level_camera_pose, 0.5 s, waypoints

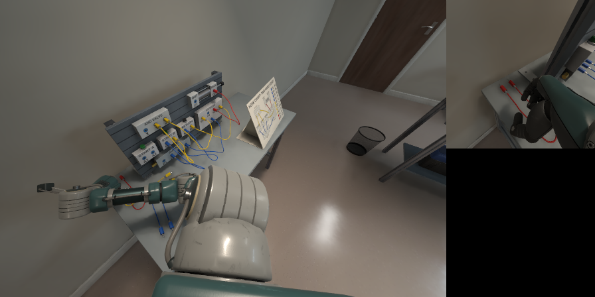R -492 584 279, -44 90 4, 15 3 99, 14, tips 17 26 106, 17 68 108, 6 43 74, -10 41 66, -22 39 60. Base. Head -85 48. Camera 1451, 0 74 67, 100 0 0
R377646320456590504515503599014t500500500i500500500m500500500r500500500l500500500 B500500500 E500500

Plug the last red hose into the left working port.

R365665342461589522550500586014
